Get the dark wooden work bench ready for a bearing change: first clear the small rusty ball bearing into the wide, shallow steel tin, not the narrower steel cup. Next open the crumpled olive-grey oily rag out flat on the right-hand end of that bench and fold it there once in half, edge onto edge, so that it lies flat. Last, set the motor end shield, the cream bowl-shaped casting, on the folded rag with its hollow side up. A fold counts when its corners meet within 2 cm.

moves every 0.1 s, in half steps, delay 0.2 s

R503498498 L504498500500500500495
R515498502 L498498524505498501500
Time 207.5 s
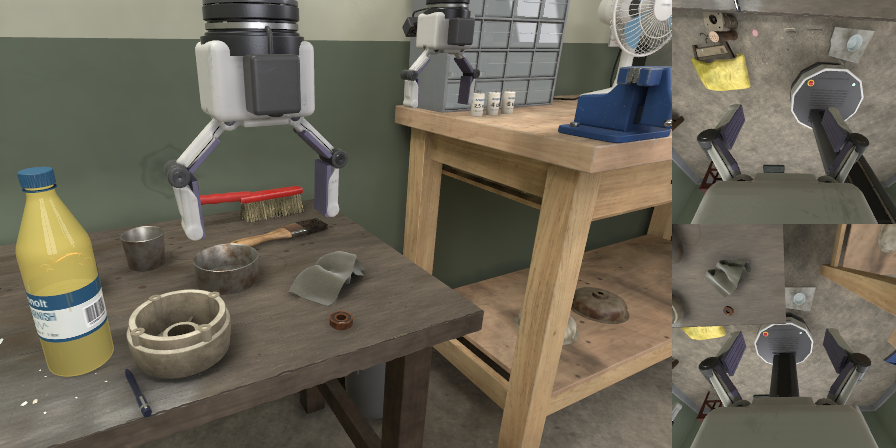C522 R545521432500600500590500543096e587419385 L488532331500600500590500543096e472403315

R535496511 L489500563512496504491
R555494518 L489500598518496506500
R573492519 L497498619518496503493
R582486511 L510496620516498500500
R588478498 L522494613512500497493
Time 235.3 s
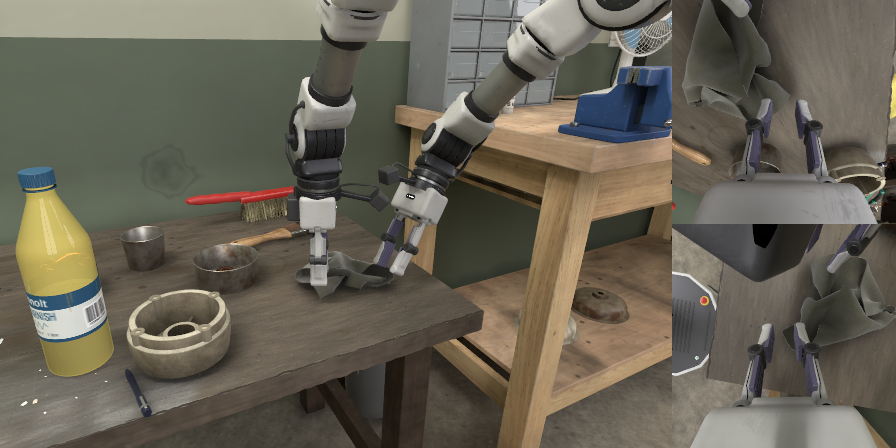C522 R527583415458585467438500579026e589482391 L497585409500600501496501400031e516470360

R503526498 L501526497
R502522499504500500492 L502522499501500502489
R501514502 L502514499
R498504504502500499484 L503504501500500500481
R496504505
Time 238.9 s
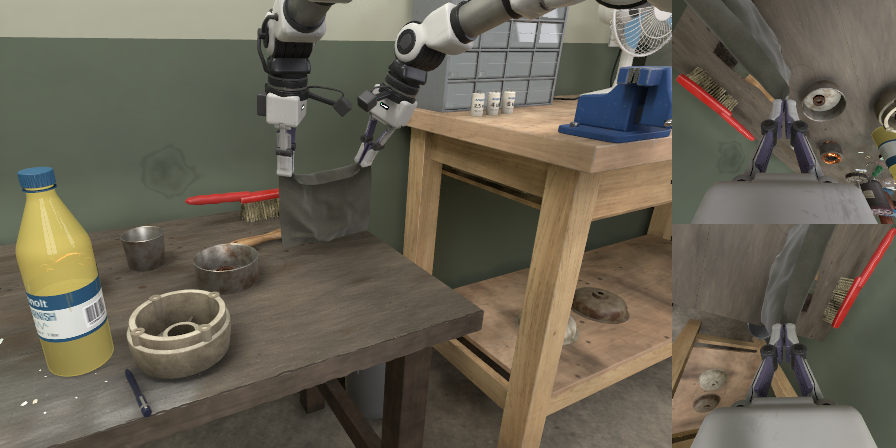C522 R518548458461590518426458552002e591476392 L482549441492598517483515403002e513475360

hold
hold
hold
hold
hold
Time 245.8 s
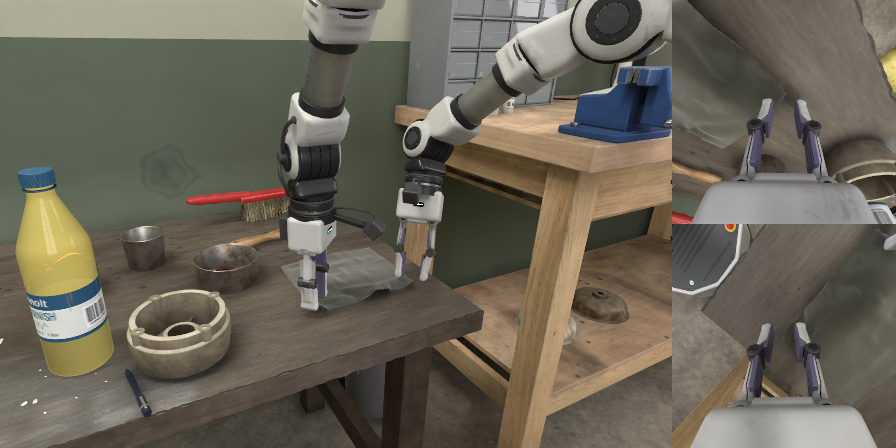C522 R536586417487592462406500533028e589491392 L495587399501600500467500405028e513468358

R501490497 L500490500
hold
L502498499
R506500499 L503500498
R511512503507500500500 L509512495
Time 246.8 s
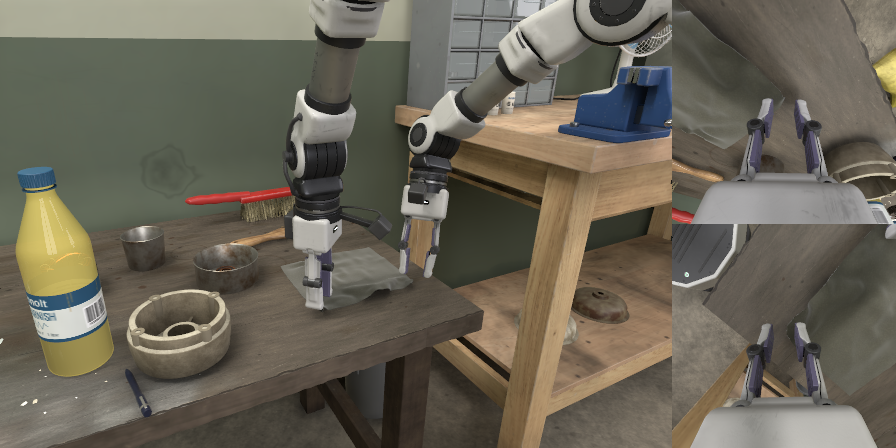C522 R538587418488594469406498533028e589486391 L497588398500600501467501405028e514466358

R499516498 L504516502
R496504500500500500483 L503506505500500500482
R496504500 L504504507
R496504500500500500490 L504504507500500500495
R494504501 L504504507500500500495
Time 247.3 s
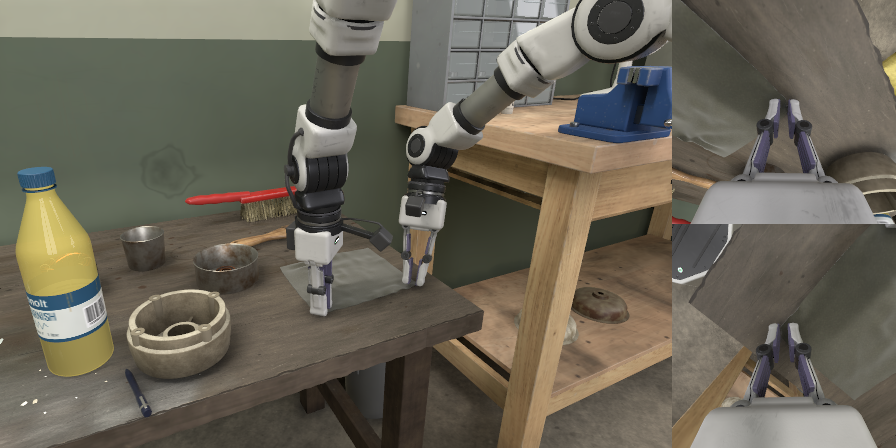C522 R537591419488595470406498533009e589491391 L498592399501600502467502405009e514470359

R496504500 L503504505
R496504500 L503504505
R496504498 L503504505
hold
hold
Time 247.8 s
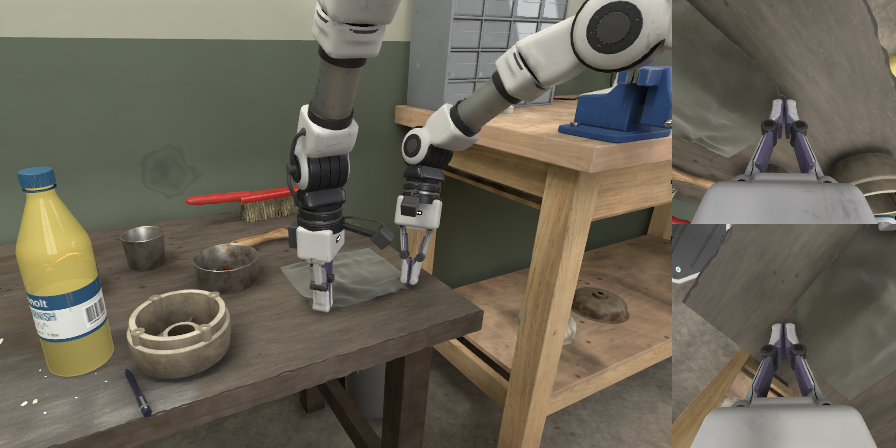C522 R536591420488595471406498533001e589494391 L499592401501600502467502406002e514471360

R501504497
hold
hold
R502500499499504498500 L501500502500498500500
R497484507496514500500 L498484508498486501500
R491462515494528501500 L493462519498472501500
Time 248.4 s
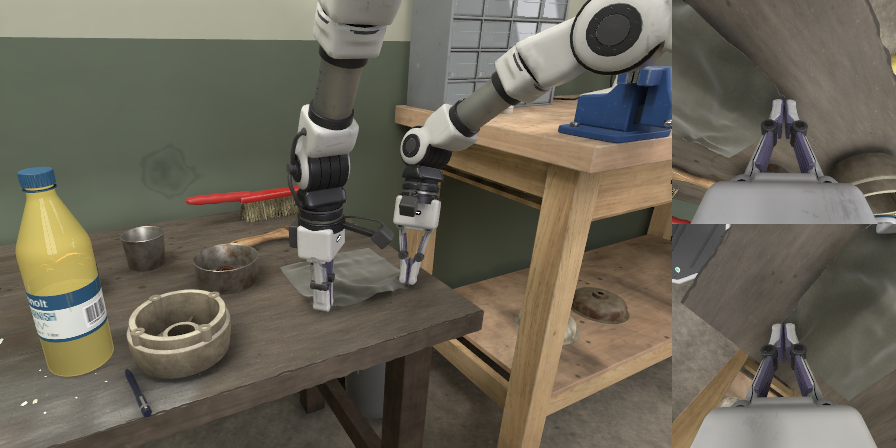C522 R535591420488595471406498533001e589494391 L499592401501600502467502406002e515471360

R489442523492540502500 L488442526498460501500
R487436529494550501500 L487436532498450501500
R484442535497556499500 L484444535498444501500
R482454539501558497500 L481454542498442501500
R479462543501560497500 L478462544500440500500
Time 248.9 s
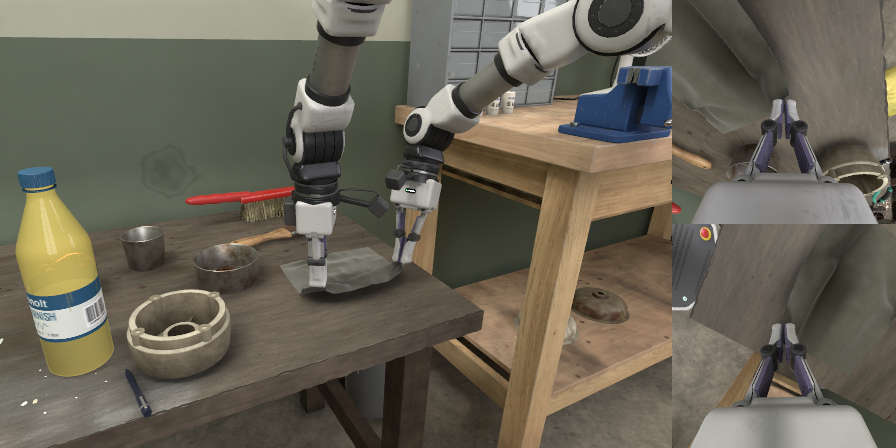C522 R533582425479593471418500558001e590488393 L496582406500600501494501400002e515467359

R479468543502560499500 L479468543500440500500
R480482545504560500500 L479482543500438500500
R481498542504560500500 L479498543500440500500
R483514541504562500500 L481516542503440501500
R480524540504562502500 L481524542507440503500
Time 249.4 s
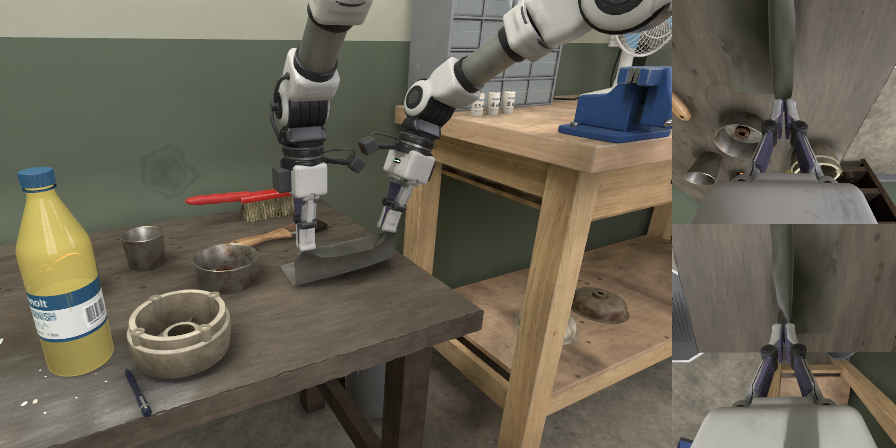C522 R527573436469594486459500591001e591483393 L491573418500600500547500411002e514470359

R481534538504560507500 L483532538511440503500
R484538535505558511500 L486538534515442505500
R489540528506550513500 L489540528518450506500
R493538519508540514500 L494538520518462506500
R497524507506522510500 L498522508514480503500
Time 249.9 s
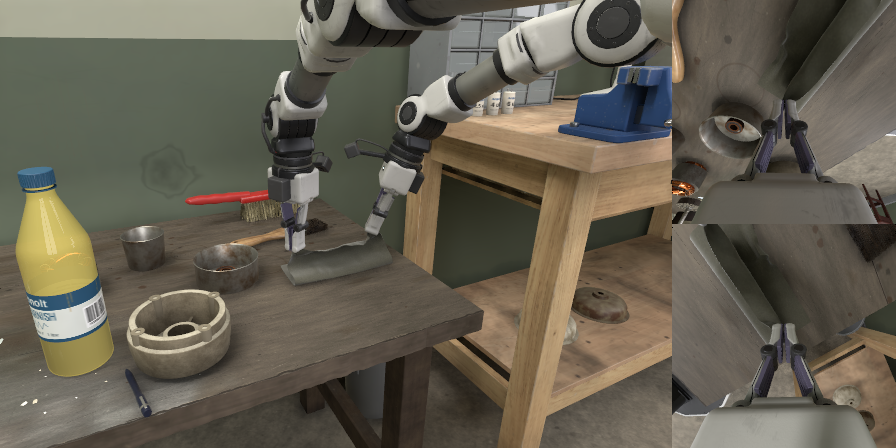C522 R522580447464593506512498599001e591493393 L485580429498600505585504448002e512488361

L501506502505494501500
hold
hold
hold
hold
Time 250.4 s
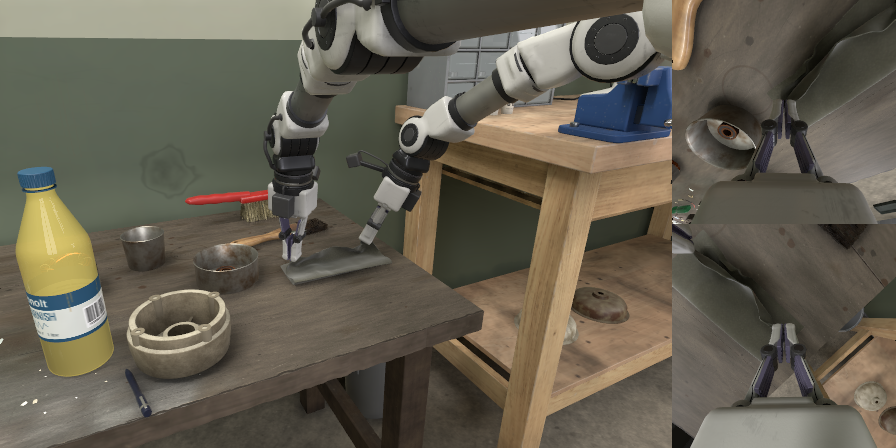C522 R520585450460590516530497595001e591496393 L484585432494599512593510465002e512493361

R505498497 L503498493
hold
L504496495
R504498495
hold
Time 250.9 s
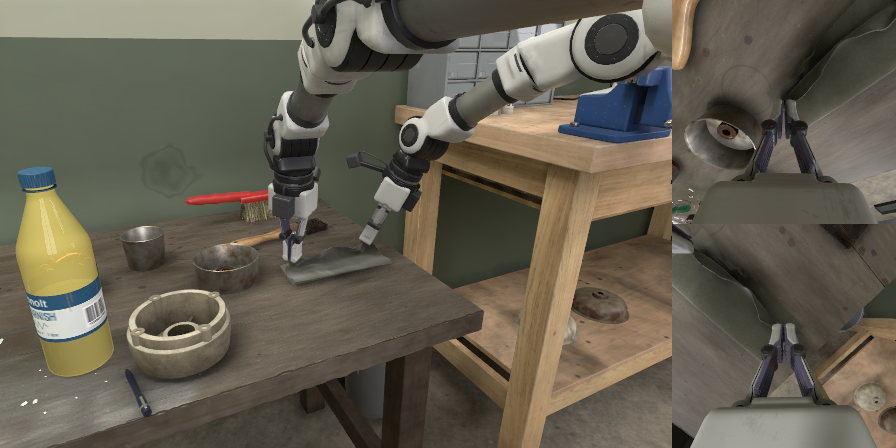C522 R520585450460590516530497595001e591496393 L484586432494599512593510464002e512492361

hold
hold
hold
R503508501505506504500 L499508503510496505500
R502518503508508509500 L498516508519492507500
R502522503506506510500 L499520510516494507500
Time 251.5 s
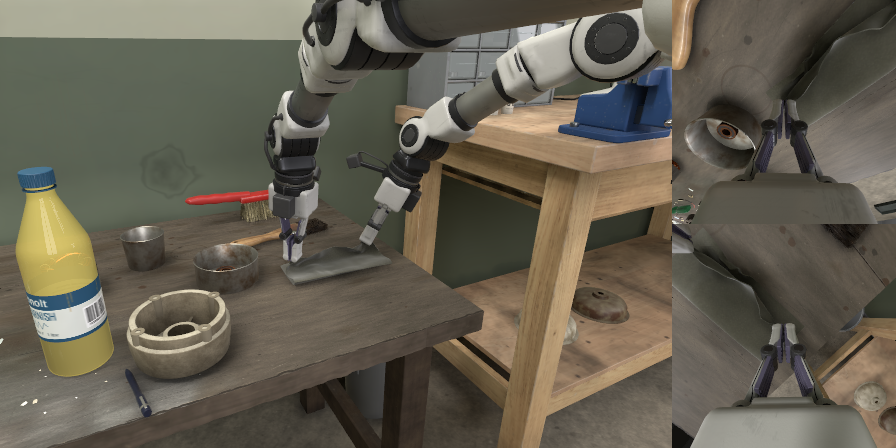C522 R520585450460590516530496595001e591496393 L484586432494599513593510465002e512492361

R502516503503504505515 L498518508509498504509
R504508507501502502509 L494510506
R505502509501500502517 L490500503501500502518
R508496509 L491496501500500500500
R510496508 L488494500
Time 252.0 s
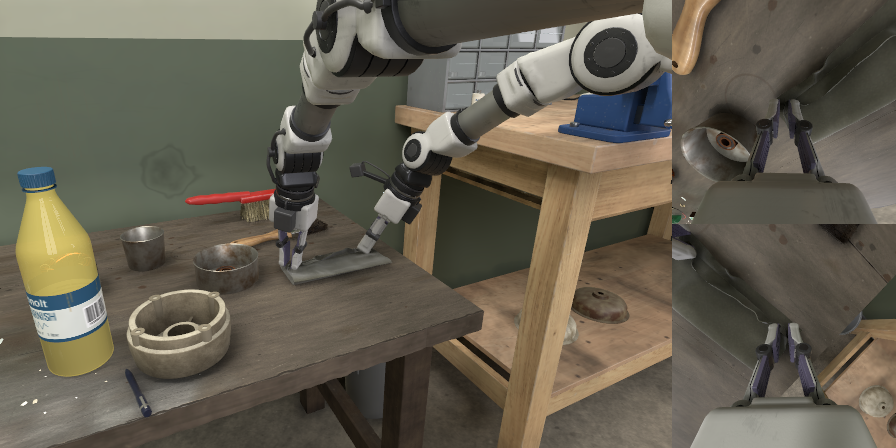C522 R520590452456587521534495594011e591500393 L483590435490597522594517469014e512493361

R511492514 L483490503
R511484519 L479486504
R513464513501500497500 L486468499
R519444500500500496506 L493448493500498500505
R534434486493500488500 L498436478495494496500
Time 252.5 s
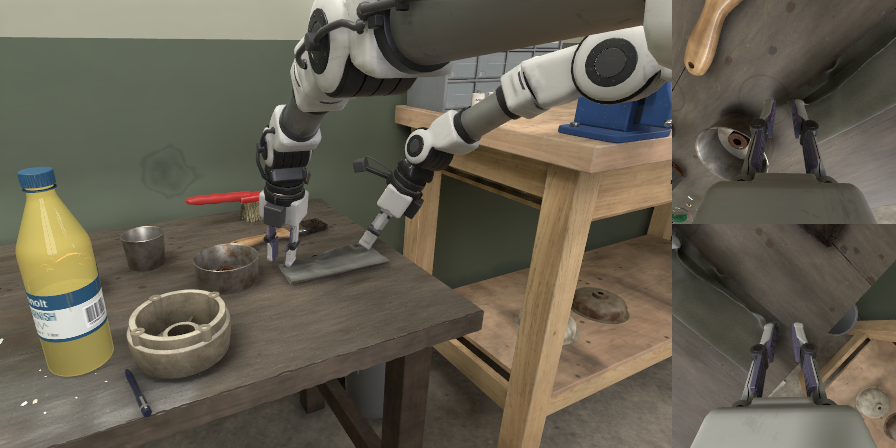C522 R522589457456587521534495594021e594503394 L478588436490597522594517469022e510498360

R549440477486500478504 L499440463489488493505
R546456476486500478500 L499454463488488491500
R535472481490498483500 L500468469489490493500
R519486489494498490500 L501482483
R509494495497500495500
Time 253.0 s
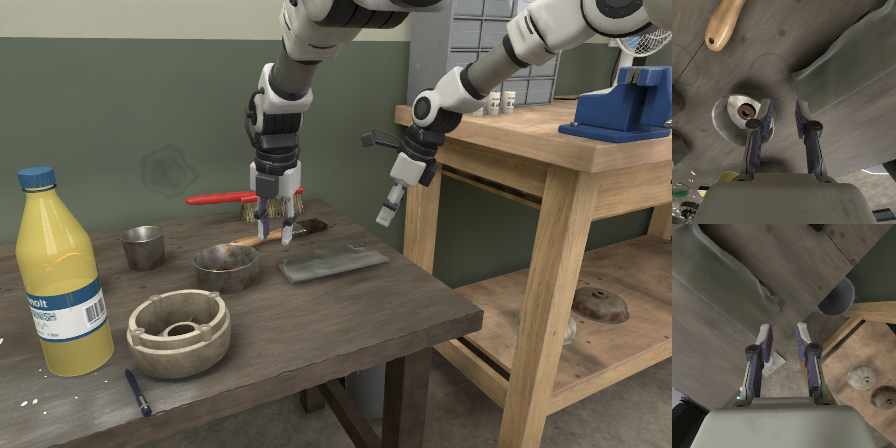C522 R529576454466593516534496594030e593484395 L477576431493598516596511474030e509483359

L502498496
hold
R502498496500502500497 L503498498500498500497
R492504498503508505497 L505504504504486500500
R478512502506514513500 L507514512507472500496
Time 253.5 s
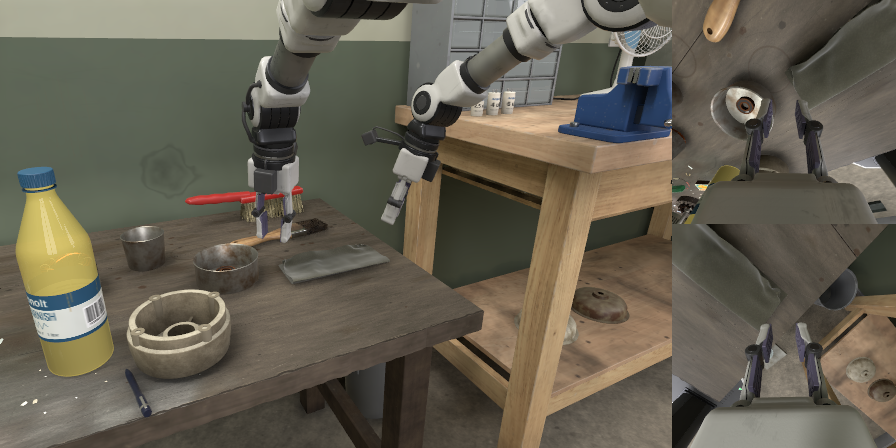C522 R531574453471595513533497594030e593482395 L477574429494599513597509476030e508480359

R465520505508518516500 L510524520509464499500
R459526509508520516500 L510528529511462498500
R457532510509520518500 L510534529511462498500
R461534510509520518497 L510536524513462499496
R474534504507520519500 L509538515513462499500
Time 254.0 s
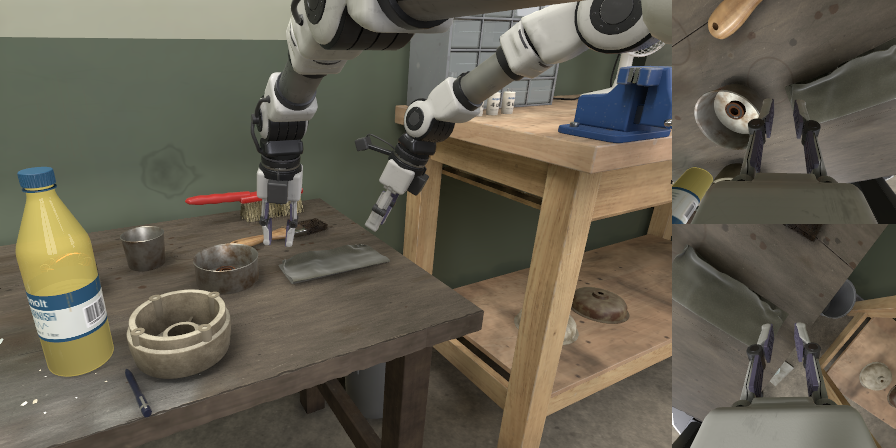C522 R523579455463590522547497588027e591488393 L478579435491598517600508504026e510487360

R487534501507518519500 L504536507512466497500
R497528499506512513500 L503530501508478498500
R501520497 L501522497504490500495
R503510498 L499512494
R505506497501500502500 L490502492501500502495
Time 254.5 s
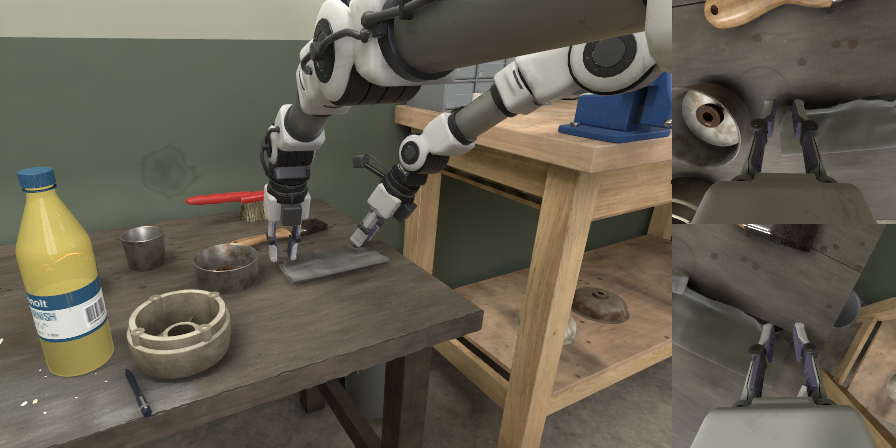C522 R518588456456584532559500581024e590500392 L479589438488597523595505531019e512500360

L487496489
L487496489
R505498501 L492500491
R509498506 L500504493
R512498509
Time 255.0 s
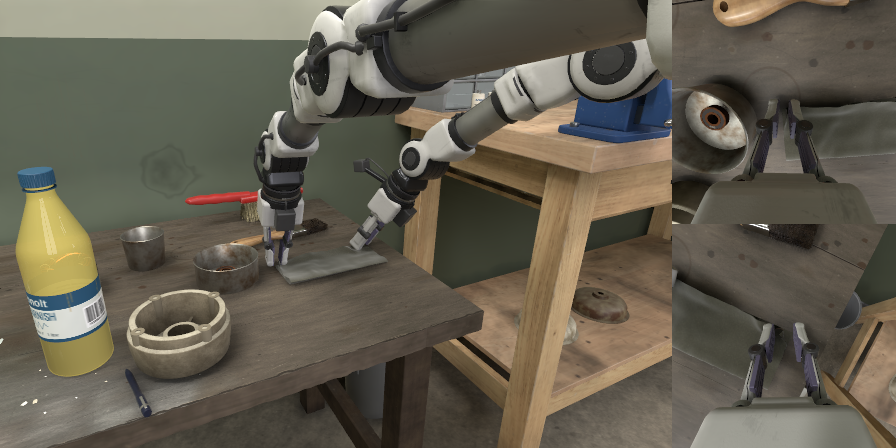C522 R518590456455583533559500581024e591502392 L476590437487596523595505532012e510502359

R514496512
R513498513
R513498513
R509500506
R505500501
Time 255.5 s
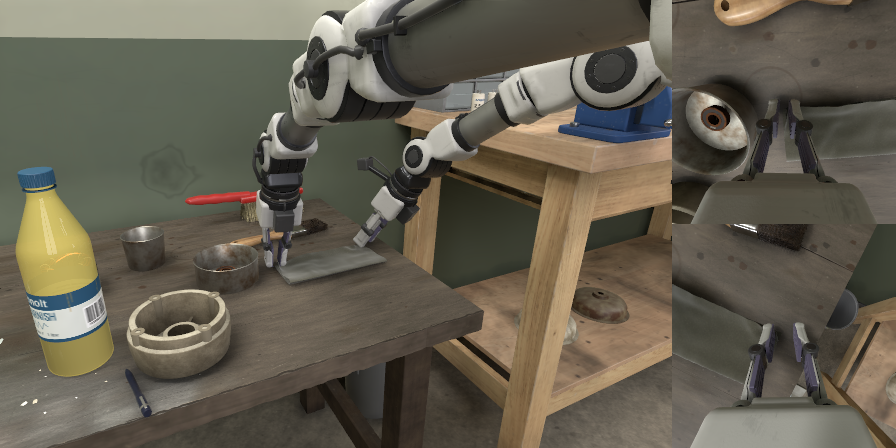C522 R520590460455583533559500581024e593505393 L476591437487596523595505532012e510503359

R503500498 L504498495
R502496496 L504494495
R504480495 L504478495
R506460494500500500504 L503458493500502500508
R519440489500498496500 L503444482497508499500
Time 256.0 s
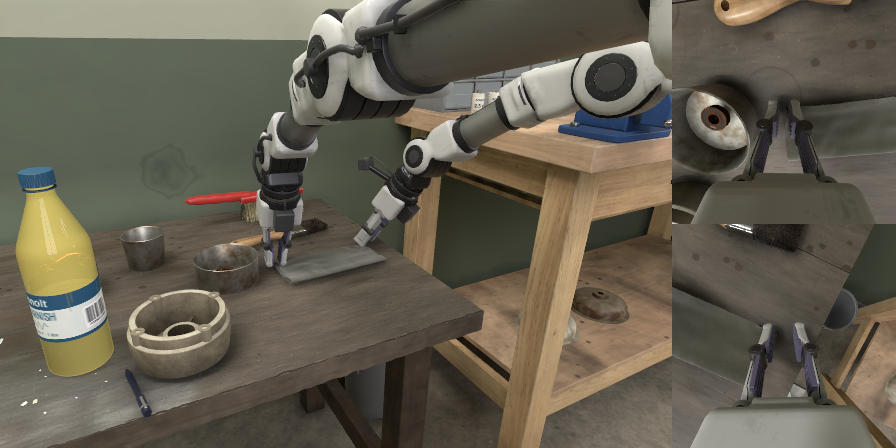C522 R520590461455583532559500581024e594507393 L476590437487596523595505532012e510503359

R536432478495494489510 L505442469492514498518
R551438472491492482500 L504444460487518498500
R558452469489490478503 L503450458486520497509
R552466473490492480500 L504460460485520495500
R537476480492494486500 L502472466488518496500
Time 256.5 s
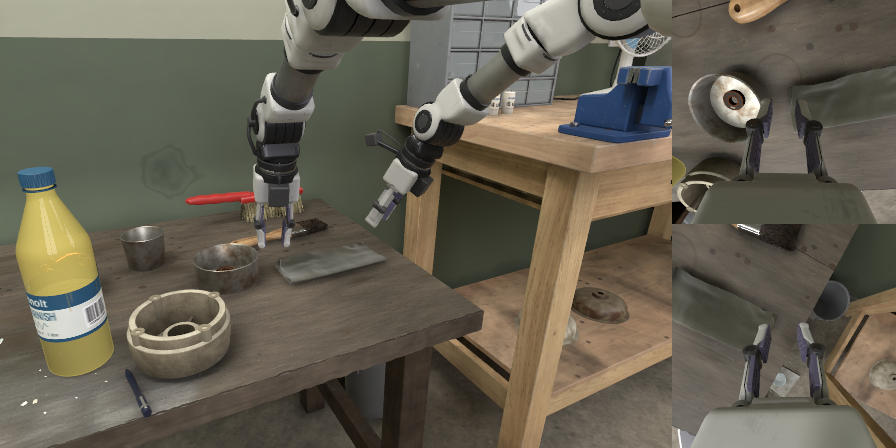C522 R528576457461588528556498583037e592484394 L476577431490598519598506521033e509484359

R520488488495496491500 L501484478492512498500
hold
L503498498
R503498498
hold
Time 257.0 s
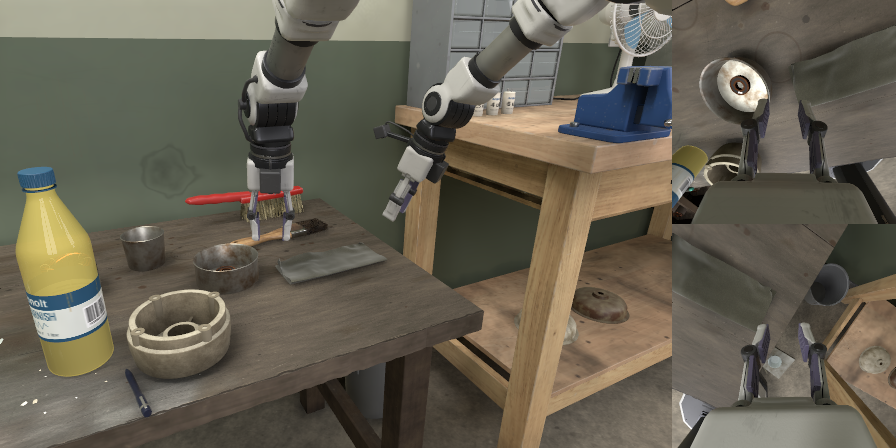C522 R534573454468592523552497585038e592474393 L476573426494599513599505510038e507476358

hold
R502496499
L502496499
hold
hold
hold
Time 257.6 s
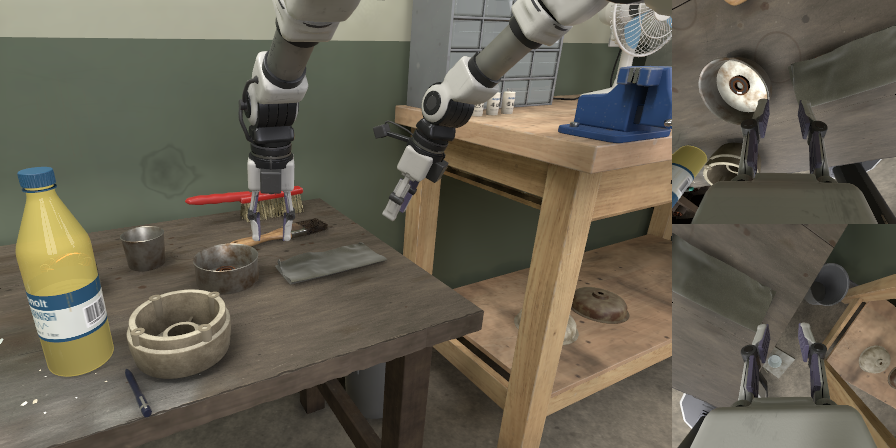C522 R534572454468592523552497585038e592474393 L476573426494599513599505510038e507476358

R522488494495504496500 L497494476499500498500
R545480489489508490500 L494490452496500498500
R567466483484512486500 L489484427495500499500
R581460476480514482503 L485482411493500497500
R591456468479516480500 L482482398491500496500
R594458462480518479512 L482484394490500495500
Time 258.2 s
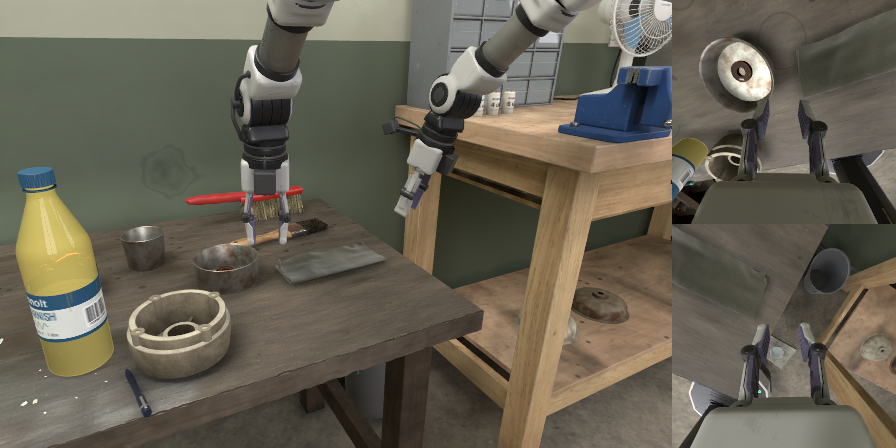C522 R539570453473594519555499583038e594468393 L475572420495599511599504510038e505469355

R592462451484518482500 L481490392490500495500
R587466442485518483519 L482498394490500495500
R580468439488518484500 L481506397489502497500
R573472444489516486504 L484510404
R559478455491514489500 L488510423495500499500
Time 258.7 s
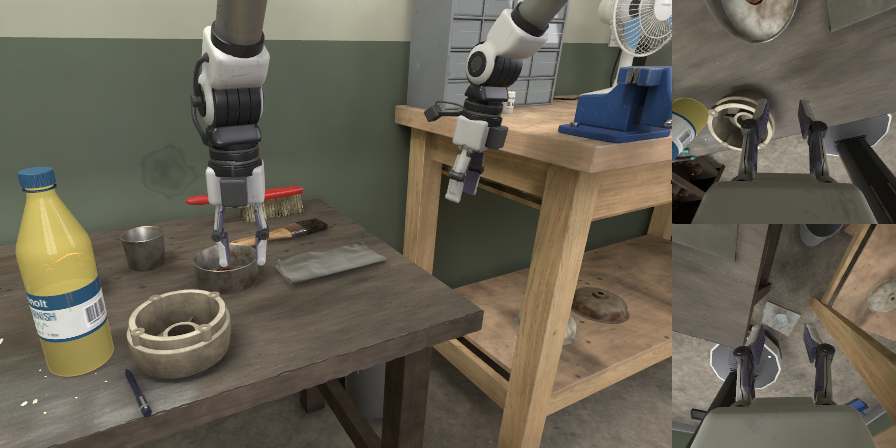C522 R564559442491599506568502573056e599450390 L469569392499600504599500510038e495454344

R542484470493510493500 L493508446
R523492484496504493500 L495504473
R510498494
R503498498 L502498499
hold
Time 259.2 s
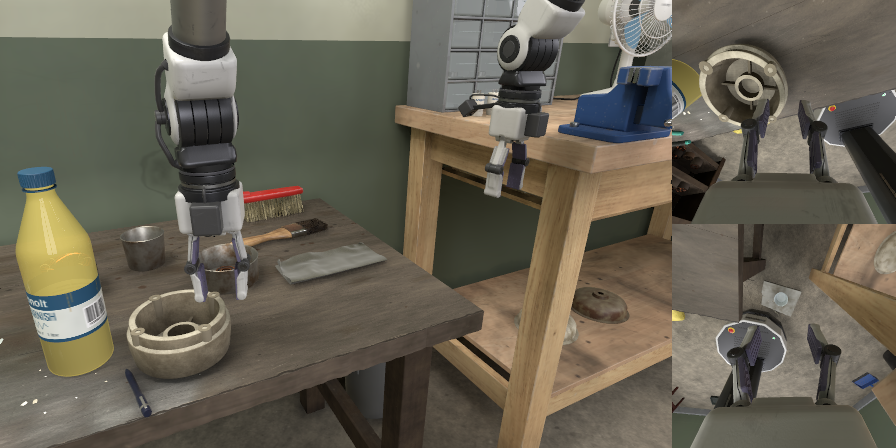C522 R576554432499600500576500565060e601440385 L466571375501600501600499510038e486451335

L503500498
L501516497
L502534499
L500546500
L500546500
